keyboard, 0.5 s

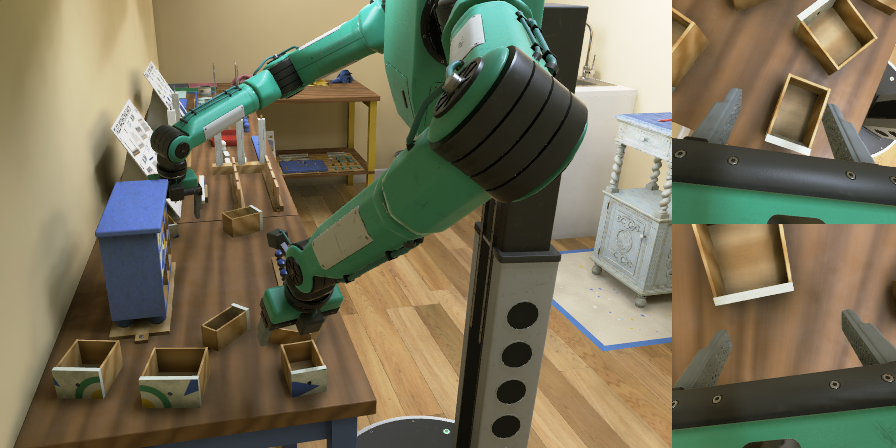R -401 552 1358, -12 97 23, 88 0 48, 107. L -71 522 803, -25 84 49, 89 0 46, 79. Base. Camera 625, 0 39 92, 100 -1 0

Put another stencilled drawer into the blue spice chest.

L> d29 f18 s27 e9
